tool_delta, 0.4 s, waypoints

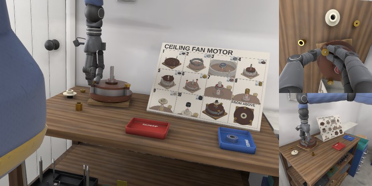R -177 246 1082, 0 100 0, 24 0 97, 16, tips 0 -25 176, 15 14 178, -15 14 179. Base. Camera 350, 2 26 96, 100 -7 0

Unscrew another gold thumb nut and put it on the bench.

R500499500500500468484t500510497i500493497m500491497
